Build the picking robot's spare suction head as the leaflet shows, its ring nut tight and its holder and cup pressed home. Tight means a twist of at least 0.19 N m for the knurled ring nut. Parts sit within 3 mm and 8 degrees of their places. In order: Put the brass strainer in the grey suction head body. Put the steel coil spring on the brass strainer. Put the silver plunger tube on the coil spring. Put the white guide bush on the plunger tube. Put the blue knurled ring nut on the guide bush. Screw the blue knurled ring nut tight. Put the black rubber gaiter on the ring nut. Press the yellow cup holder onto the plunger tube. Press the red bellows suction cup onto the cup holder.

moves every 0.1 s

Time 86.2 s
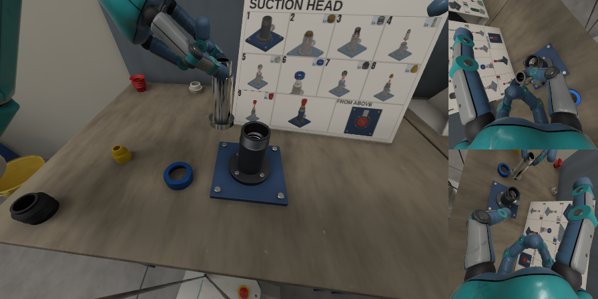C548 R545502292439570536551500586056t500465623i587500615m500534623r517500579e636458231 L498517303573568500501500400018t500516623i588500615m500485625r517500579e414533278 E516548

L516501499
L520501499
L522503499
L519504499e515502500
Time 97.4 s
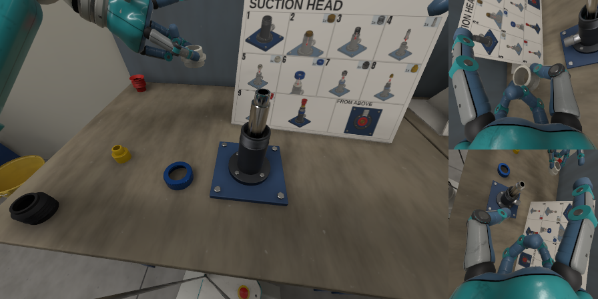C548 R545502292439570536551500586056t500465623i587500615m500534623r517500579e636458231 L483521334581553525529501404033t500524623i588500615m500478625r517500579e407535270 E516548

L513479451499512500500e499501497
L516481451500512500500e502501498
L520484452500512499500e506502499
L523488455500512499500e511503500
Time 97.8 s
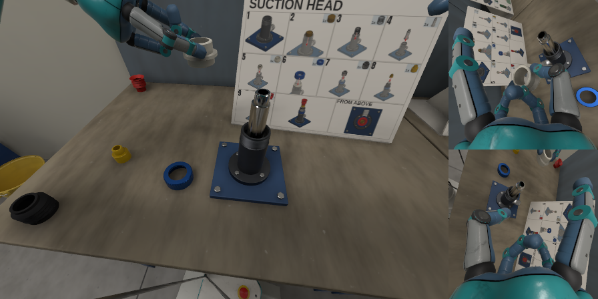C548 R545502292439570536551500586056t500465623i587500615m500534623r517500579e636458231 L490514312584553510512500401033t500524623i588500615m500478625r517500579e408535269 E516548

L525495468500510500500e515503502
L524501481500508500500e515502503
L516502491
hold
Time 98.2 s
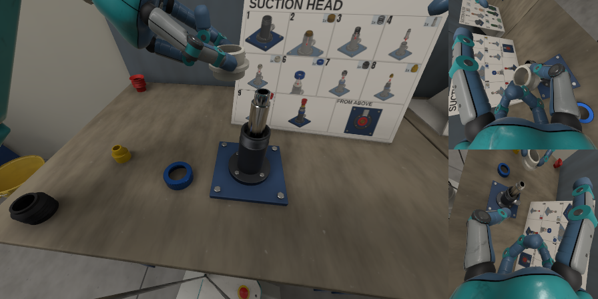C548 R545502292439570536551500586056t500465623i587500615m500534623r517500579e636458231 L499514302585553501501500400033t500524623i588500615m500478625r517500579e413536270 E516548

hold
hold
hold
L509501500
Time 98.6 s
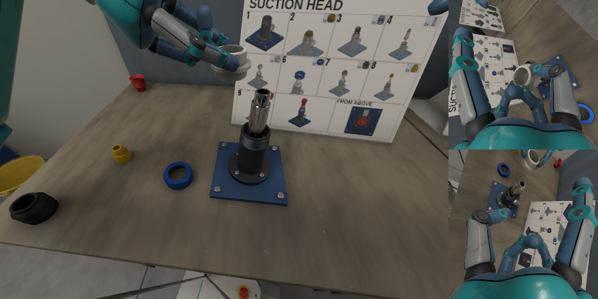C548 R545502292439570536551500586056t500465623i587500615m500534623r517500579e636458231 L500514303585553501501500400033t500524623i588500615m500478625r517500579e413536270 E516548

L518503501500500501500
L524503501501500501500
L524505500501500501500
L517513499e511503495
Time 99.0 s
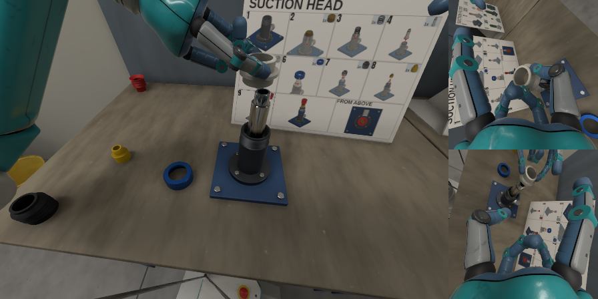C548 R545502292439570536551500586056t500465623i587500615m500534623r517500579e636458231 L510517303584554501501501400033t500524623i588500615m500478625r517500579e419536272 E516548

L509520499e503506487
L503520499e497505486
L500516500e496503489
L499509500
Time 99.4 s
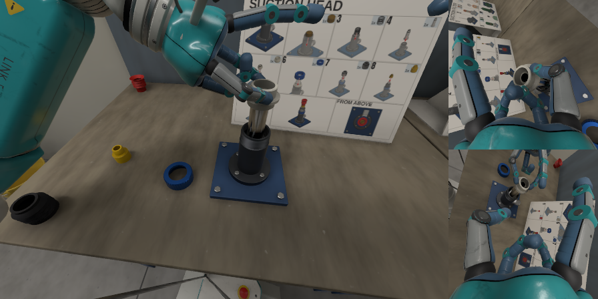C548 R545502292439570536551500586056t500465623i587500615m500534623r517500579e636458231 L511525303584554501501501400033t500524623i588500615m500478625r517500579e419538267 E516548

hold
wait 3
L500499499
L501501498
L500506498
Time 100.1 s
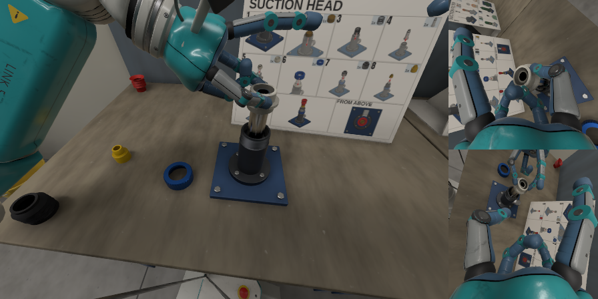C548 R545502292439570536551500586056t500465623i587500615m500534623r517500579e636458231 L511526303584554501501501400033t500524623i588500615m500478625r517500579e419539266 E516548

L500512499
L500520500
L499525500
L499522499e496504487
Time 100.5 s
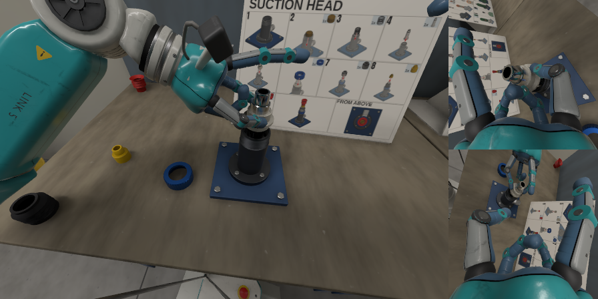C548 R545502292439570536551500586056t500465623i587500615m500534623r517500579e636458231 L511535303584554501501501400033t500524623i588500615m500478625r517500579e416540262 E516548

L499517499e498503489
L500509499
L499504500500500501500
L499500500t500499499m500508497
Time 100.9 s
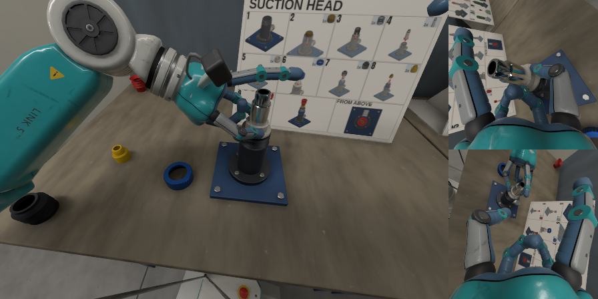C548 R545502292439570536551500586056t500465623i587500615m500534623r517500579e636458231 L511539303584554501501501400033t500524624i588500615m500478625r517500579e416541259 E516548

Lm500510496
Lt500510500m500495499
Lt500513500m500492501
Lt500514501m500490502
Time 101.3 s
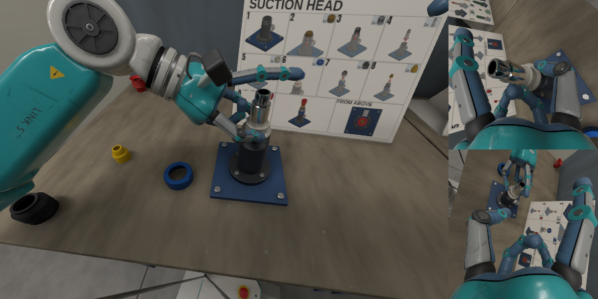C548 R545502292439570536551500586056t500465623i587500615m500534623r517500579e636458231 L511539303584554501501501400047t500534624i588500615m500474624r517500579e416541259 E516548

Lt500515500m500491501
Lt500512499m500493500
Lt500507499m500495499
Lt500502499m500494499
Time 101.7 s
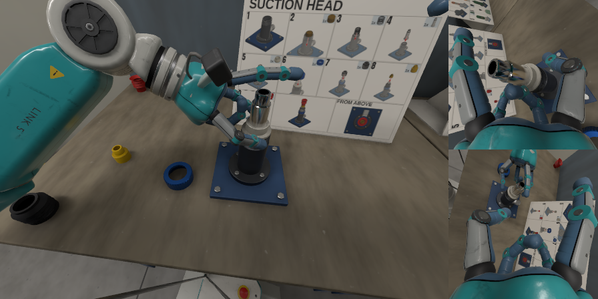C548 R545502292439570536551500586056t500465623i587500615m500534623r517500579e636458231 L511539303584555501501501400068t500547623i588500615m500466625r517500579e416541260 E516548

Lm500494499
Lm500493499
Lm500493499
Lm500492499
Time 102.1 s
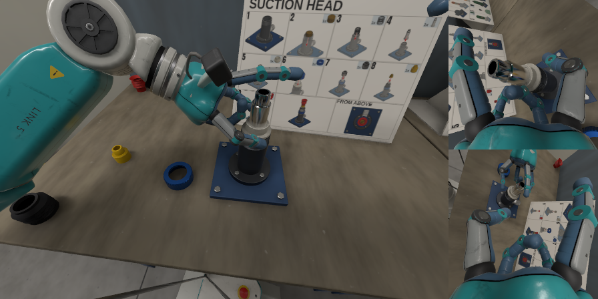C548 R545502292439570536551500586056t500465623i587500615m500534623r517500579e636458231 L511539303584555501501501400075t500547623i588500615m500459624r517500579e416541260 E516548

hold
hold
R510497501 L487491499
R522496503 L475483499500500501500
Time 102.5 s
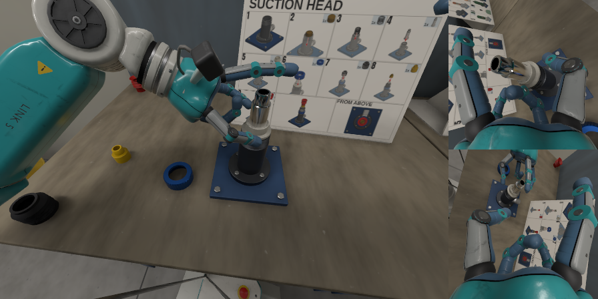C548 R548502293439571536551500586056t500465623i587500615m500534623r517500579e637458230 L507537303584555501501501400079t500547623i588500615m500454623r517500579e414540259 E516548

R532496505 L468479499500499504500
R535498507 L468481498499499509500e483493511
R533501507 L471488497499499514500e488492515
R527502505 L475496497498498516500
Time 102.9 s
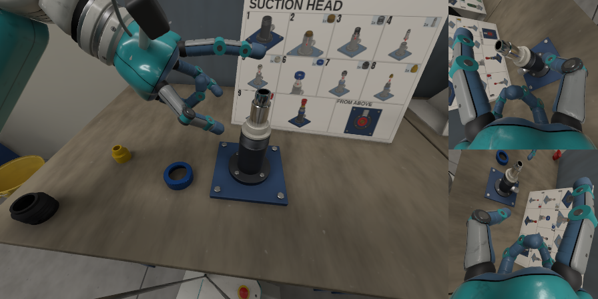C548 R562502296439570536551500586056t500465623i587500615m500534623r517500579e639457221 L494531302574567502503500400079t500547623i588500615m500454623r517500579e407537264 E516548

R515501502 L485499497499499510500
L494499498500500504500
hold
hold
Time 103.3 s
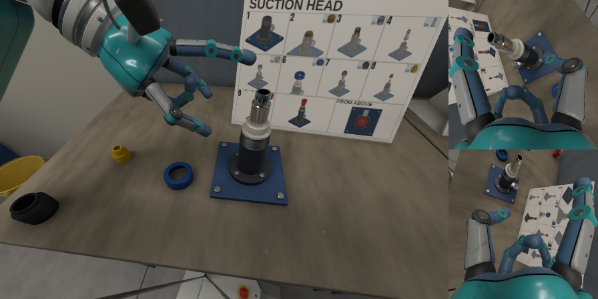C548 R565502296439570536551500586056t500465623i587500615m500534623r517500579e640457219 L491531302570571502504500400079t500547623i588500615m500454623r517500579e405536267 E516548

L492505498499499507500t500499500i479500508r491500517
L483511496498498515500i461500509r456500541
L481516495498498518500i461500507r438500542
L483518494498498519500r445500528e493491514
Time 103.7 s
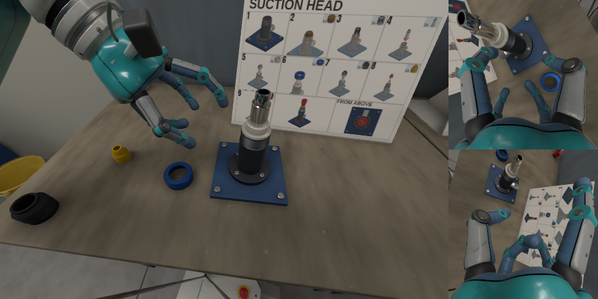C548 R565502296439571536551500586056t500465623i587500615m500534623r517500579e640457219 L485537300554584502507499400079t500546623i552500624m500454623r478500620e403533270 E516548

L485520495498498519500e491488518
L486521496499498519500e491485521
L488522496498498518500e495485521
L490523496498497518500e500487521
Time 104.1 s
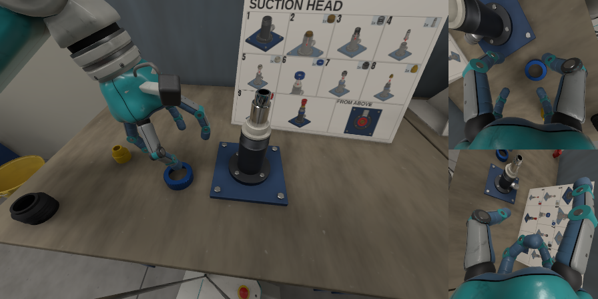C548 R565502296439571536551500586056t500465623i587500615m500534623r517500579e640457219 L478547299529596502511499401079t500546623i546500624m500454623r455500623e400528278 E516548

L491524496498497518500e504488521
L493524497498498518500e508489520
L496521498499499516500e511489519
L498516498499499512500e510491516
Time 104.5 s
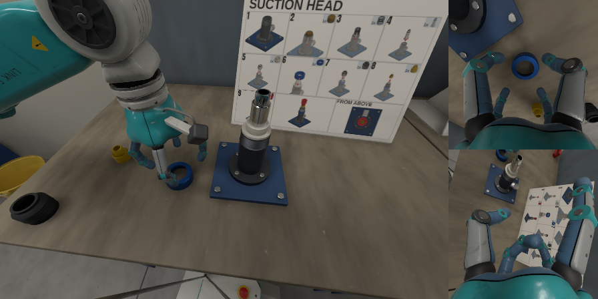C548 R565502296439571536551500586056t500465623i587500615m500534623r517500579e640457219 L475558298504600501514500401079t500546623i546500624m500454623r455500623e403523287 E516548

L499508499499499507500e506495510
L499502499
hold
hold
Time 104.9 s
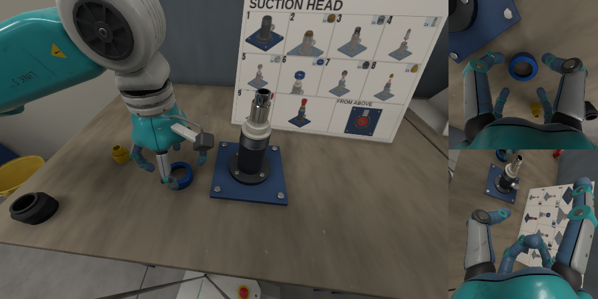C548 R565502296439571536551500586056t500465623i587500615m500534623r517500579e640457219 L475559298500600500515500401079t500546623i546500624m500454623r455500623e405521289 E516548

L499509501e495496502
L497519502e492493503
L497521501e493497500
L499517499
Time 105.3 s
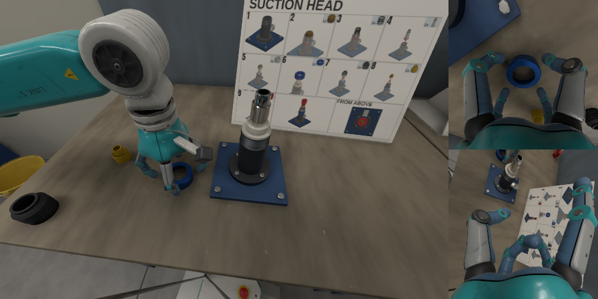C548 R565502296439571536551500586056t500465623i587500615m500534623r517500579e640457219 L474567299500600500515500401079t500546623i546500624m500454623r455500623e402520290 E516548

R500499499 L499510499
hold
hold
hold
Lt500491500i492500499m500508500r508500500
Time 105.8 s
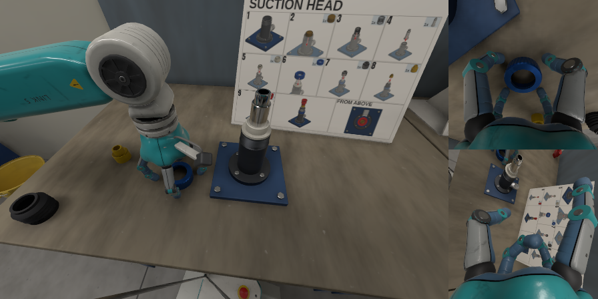C548 R565502296439571536551500586056t500465623i587500615m500534623r517500579e640457219 L474569299500600500515500401078t500546623i546500624m500454623r455500623e402520289 E516548

Lt500488500i488500499m500512500r512500500
Lt500488500i488500500m500512500r512500500
Lt500490500i489500500m500512500r511500500
Lt500496499i494500499m500506498r506500498
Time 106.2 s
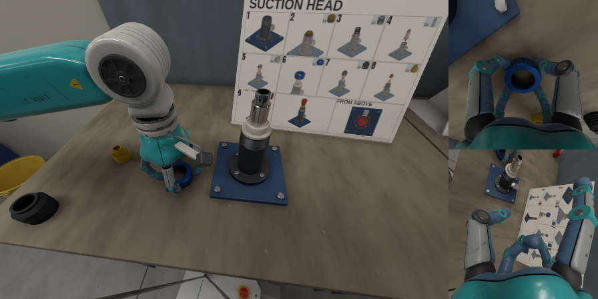C548 R565502296439571536551500586056t500465623i587500615m500534623r517500579e640457219 L474568299500600500515500401057t500534623i535500624m500464624r465500624e402520289 E516548

Lt500491497i485500495m500515495r515500495
Lt500484494i476500491m500524491r524500491
hold
hold
Lr522500492
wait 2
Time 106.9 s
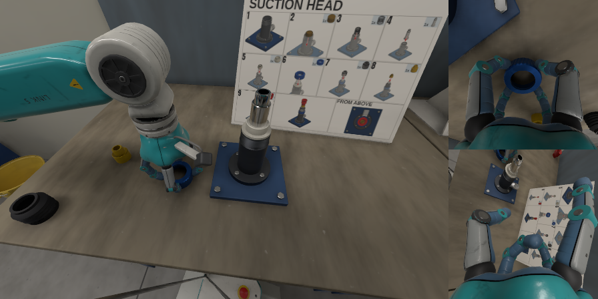C548 R565502296439571536551500586056t500465623i587500615m500534623r517500579e640457219 L474569299500600500515500401054t500533623i534500623m500466623r467500623e402520289 E516548

L500492500
L500485500
L500477500e500486514
L500473499e500483517
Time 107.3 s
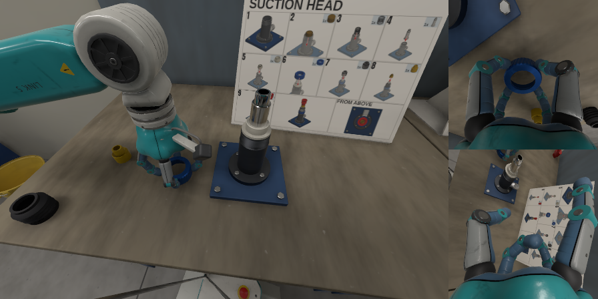C548 R565502296439571536551500586056t500465623i587500615m500534623r517500579e640457219 L474563299500600500515500401054t500533623i534500623m500466623r467500623e402518292 E516548

L500480499e500489511
hold
hold
hold
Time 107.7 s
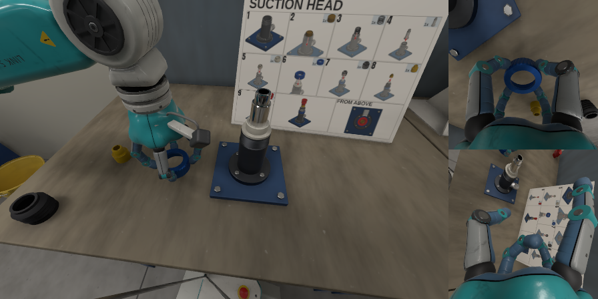C548 R565502296439571536551500586056t500465623i587500615m500534623r517500579e640457219 L474558299500600500515500401054t500533623i534500623m500466623r467500623e402515295 E516548

L506488500e506488512
L512475501e512475525
L514461502500501500500e515462533
L513452501e516453535
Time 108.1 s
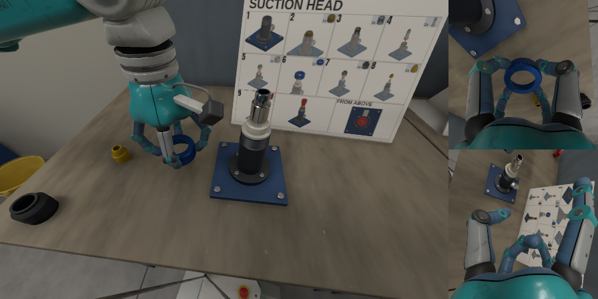C548 R565502296439571536551500586056t500465623i587500615m500534623r517500579e640457219 L478547299500600500515500401054t500533623i534500623m500466623r467500623e406505304 E516548

L513447501500501500500e517450531
L513447501e518452525
L516448502e520449522
L521450503e524452518
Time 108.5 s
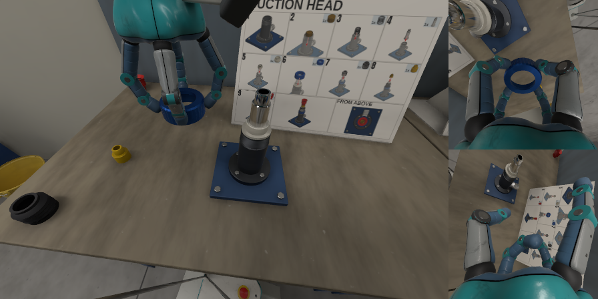C548 R565502296439571536551500586056t500465623i587500615m500534623r517500579e640457219 L485524300500600500515500401054t500533623i534500623m500466623r467500623e414484315 E516548

L529454503500501500500e532461513
L537462503e539464509
L544477504e543475505
L547491504e547488500
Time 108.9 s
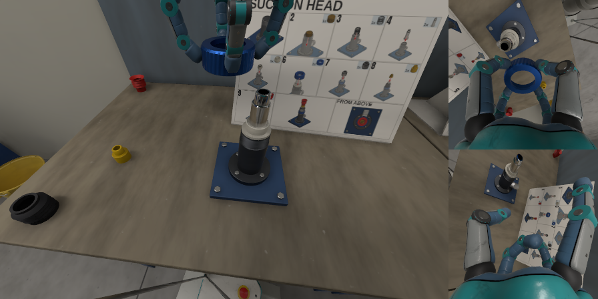C548 R565502296439571536551500586056t500465623i587500615m500534623r517500579e640457219 L502512302500600500514500401054t500533623i534500623m500466623r467500623e430468320 E516548

L540505503
L529511502500501500500
L515508501
hold
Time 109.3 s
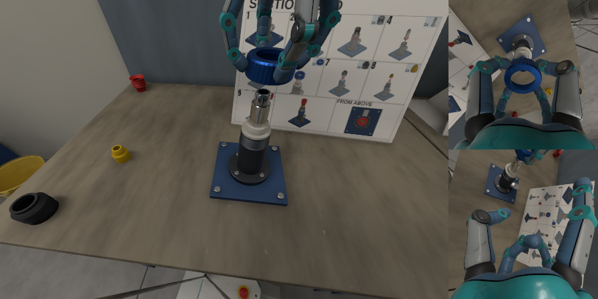C548 R565502296439571536551500586056t500465623i587500615m500534623r517500579e640457219 L512515303500600500513500401054t500533623i534500623m500466623r467500623e442469319 E516548

L500499499
hold
hold
hold
L499498499500478500500
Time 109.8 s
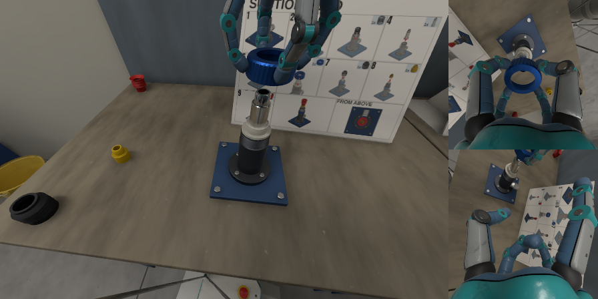C548 R565502296439571536551500586056t500465623i587500615m500534623r517500579e640457219 L512515303500600500516500401054t500533623i534500623m500466623r467500623e442469319 E516548

L499498499500457500500
L500499499500448501500
L500499499500448501500
L500498499500448501500
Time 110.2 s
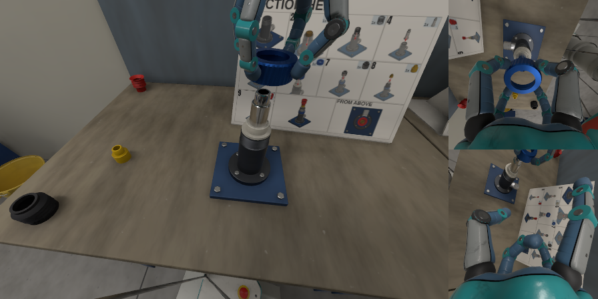C548 R565502296439571536551500586056t500465623i587500615m500534623r517500579e640457219 L512515303500600500579500439054t500533623i534500623m500466623r467500623e442470318 E516548

L500498499500448500500
L500499500500447500500
L499499500500447501500
L499498499500448501500
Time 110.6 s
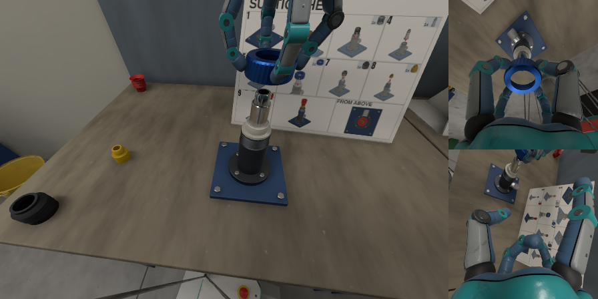C548 R565502296439571536551500586056t500465623i587500615m500534623r517500579e640457219 L512515303500600500599500512054t500533623i534500623m500466623r467500623e442471318 E516548

L500498499500448501500e501507499
L500499499500448501500
L500499499500448501500e498497501
L500498499500447500500e497488502
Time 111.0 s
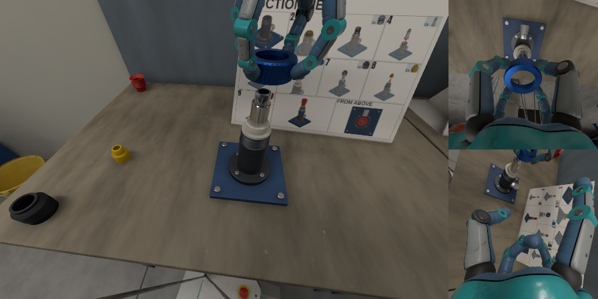C548 R565502296439571536551500586056t500465623i587500615m500534623r517500579e640457219 L512515303500600500562500578054t500533623i534500623m500466623r467500623e443472318 E516548

L500498499500447500500
L499499499500448501500
L500499499499448501500
L500498500499448501500
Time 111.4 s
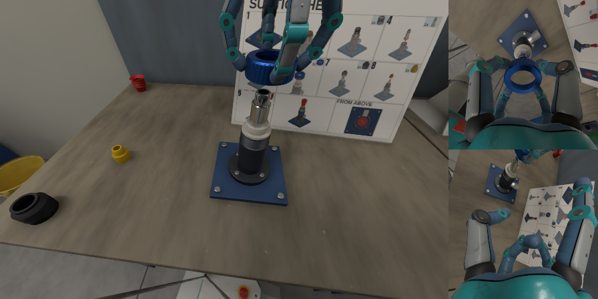C548 R565502296439571536551500586056t500465623i587500615m500534623r517500579e640457219 L512515303500600500490500599054t500533623i534500623m500466623r467500623e442471318 E516548

L500498499500448501500
L500499499500447501500
L500499499500451501500
L499499499500469500500i477501492m500522493r522501492
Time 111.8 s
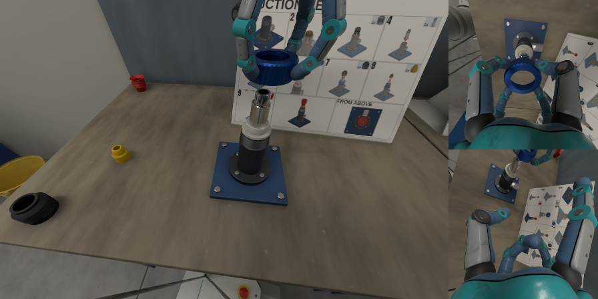C548 R565502296439571536551500586056t500465623i587500615m500534623r517500579e640457219 L512515303500600500427500568054t500533623i534500623m500466623r467500623e443472318 E516548

Li477501492r522501492
L500498499500498500500i477501492r522501492
L500498500i477501492r522501492
Li477501492r522501492
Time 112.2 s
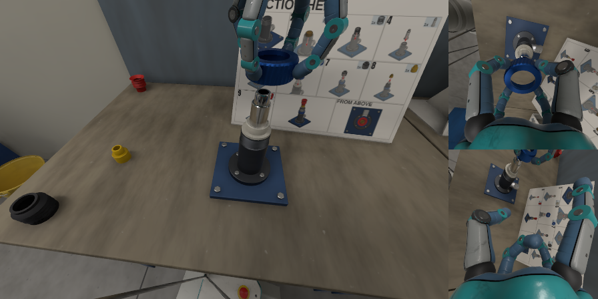C548 R565502296439570536551500586056t500465623i587500615m500534623r517500579e640457219 L512515303500600500424500565054t500533623i534500623m500466623r467500623e442472318 E516548

L499500499i477501492r522501492
L499506500i477501492r522501492
L498513501i477501492r522501492
L499521501i477501492r522501492
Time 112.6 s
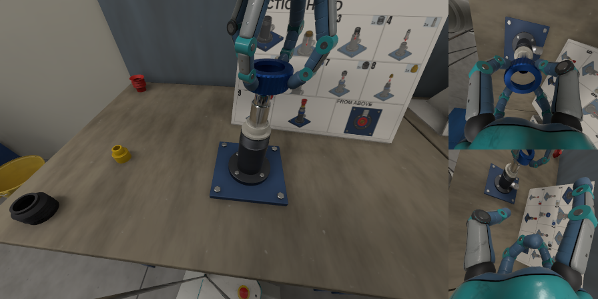C548 R565502296439571536551500586056t500465623i587500615m500534623r517500579e640457219 L512519304500600500424500565054t500533623i534500623m500466623r467500623e442474318 E516548

L499526500i477501492r522501492
L500528499i477501492r522501492
L500527499i477501491r522501492
L500524499i477501491r522502492
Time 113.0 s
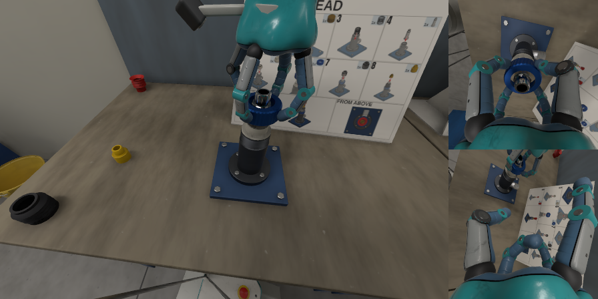C548 R565502296439571536551500586056t500465623i587500615m500534623r517500579e640457219 L512532304500600500424500565054t500533623i534500622m500466623r467500623e441480317 E516548

L500519499i477502492r522502492
L500510499i477502492r522502492
Li477502492r522502492
Li477502492r522502492
Li477502492r522502492
L499499499i477502492r522502492
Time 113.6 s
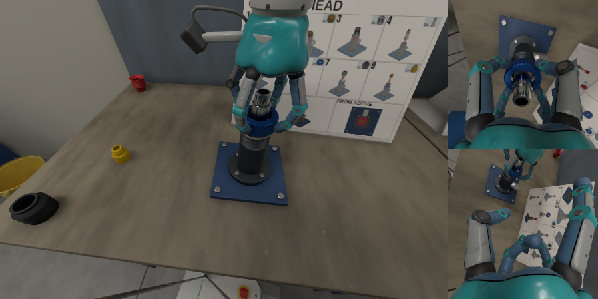C548 R565502296439571536551500586056t500465623i587500615m500534623r517500579e640457219 L512536304500600500424500565054t500533623i534500622m500466623r467500623e441483316 E516548

Li477502492r522502492
L499500499i477502492r522502492
L499503499i477502492r522502492
L500507499i477502492r522502492
L500509499i477502492r522502492
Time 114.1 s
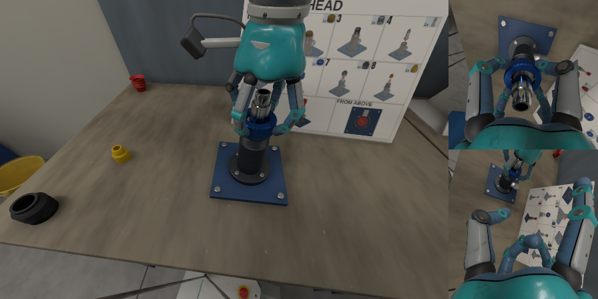C548 R565502296439571536551500586056t500465623i587500615m500534623r517500579e640457219 L512538304500600500424500565054t500533623i534500622m500466623r467500623e441484316 E516548

L500508499i477502492r522502492
L500504499i477502492r522502492
Li477502492r522502492
Li477502492r522502493
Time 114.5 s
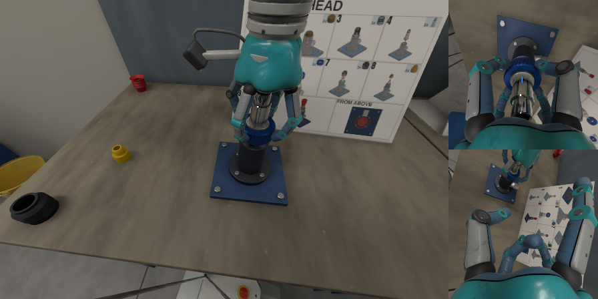C548 R565502296439571536551500586056t500465623i587500615m500534623r517500579e640457219 L512540304500600500424499565054t500533622i534500622m500466623r467500623e441485316 E516548

L500500500i477502492r522502493
L500500500500503499500t500486495i479502492m500520493r520502493
L500500499500521499500t500488496i482502494m500518495r517502495
L500500499500541499500t500490497i484502495m500515496r515502496
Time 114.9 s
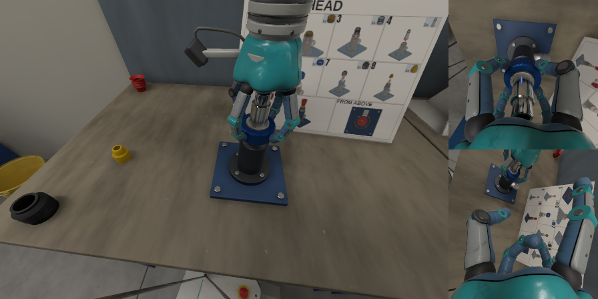C548 R565502296439571536551500586056t500465623i587500615m500534623r517500579e640457219 L512540304500600501439499579054t500533622i534500622m500466623r467500623e441485316 E516548

L500500500500551499500t500491497i485502495m500514496r514502496
L500500499500554499500t500491498i486502496m500513497r513502497
L500500499500554499500t500492498i487502497m500512497r512502497
L499500500500554499500i487502497r512502497
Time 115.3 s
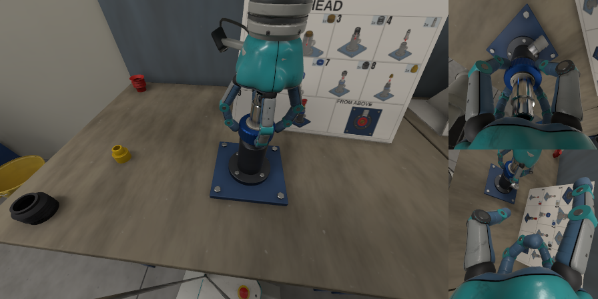C548 R565502296439571536551500586056t500465623i587500615m500534623r517500579e640457219 L512540304500600500512500599055t500533622i534500622m500465623r466500623e441481317 E516548

L499500500500554499500i488502497m500511497r511502497
L499500499500553500500i488502497r511502497
L499500500500553500500t500493498i488502497r511502497
L499500500500553499500i488502497r511502497
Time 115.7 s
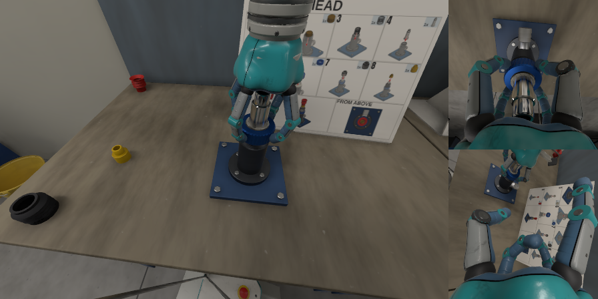C548 R565502296439570536551500586056t500465623i587500615m500534623r517500579e640457219 L512540304500600500579500561055t500533622i534500622m500465623r466500623e442477318 E516548

L499500500500553499500i489502497r511502497
L499500500500553499500i489502497r511502497
L499500500500553499500i489502497r511502497
L499500500500553500500i489502497r511502497
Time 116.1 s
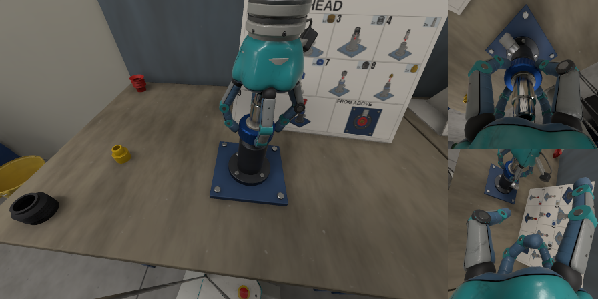C548 R565502296439570536551500586056t500465623i587500615m500534623r517500579e640457219 L512540304500600500599500488055t500534622i534500622m500465623r466500623e442475318 E516548

L500500500501553500500i489502498m500510498r511502497
L500500500500553499500i489502498r511502497
L499500500500553499500i489502498r511502497
L500500500500553499500i489502498r511502498
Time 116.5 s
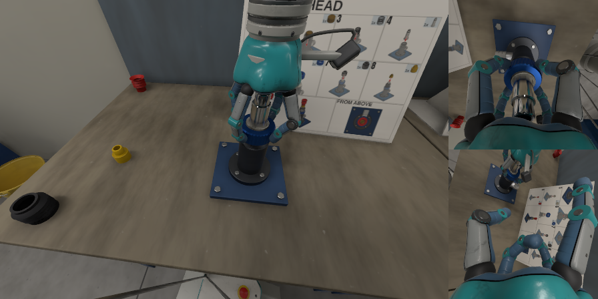C548 R565502296439571536551500586056t500465623i587500615m500534623r517500579e640457219 L512540304500600500562500421055t500534622i534500622m500465623r466500623e443472318 E516548

L500500500500553499500i489502498r511502498
L500500500500553499500i489502498r511502498
L500500500501553499500i489502497r511502497
L500501500500553499500i489502497r511502497
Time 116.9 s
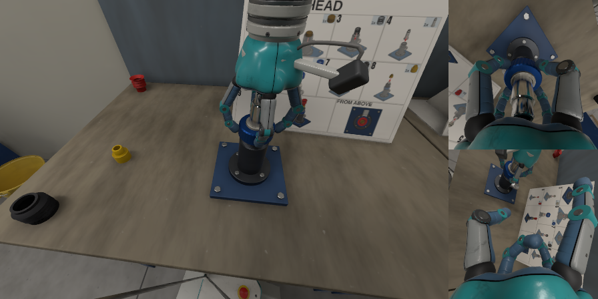C548 R565502296439571536551500586056t500465623i587500615m500534623r517500579e640457219 L512540304500600500489500401055t500534622i534500622m500465623r466500623e443470318 E516548

L500501500500554499500i489502497r511502497
L500500500500553499500i489502498r511502498
L500500500500553499500i489502498r511502498
L500501500500553499500i489502498r511502498
